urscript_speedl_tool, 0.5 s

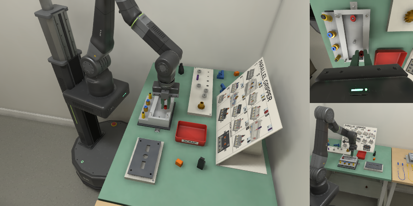R 45 683 718, 1 100 0, 99 -1 -15, 13. Base. Camera 774, 0 68 73, 100 1 0

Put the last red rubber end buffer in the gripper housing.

speedl(in_tool([-0.056, -0.042, 0.022, 0.01, 0.00, 0.11]), a=5)
rq_move(255)
set_base([0.000, 0.000, 0.000])
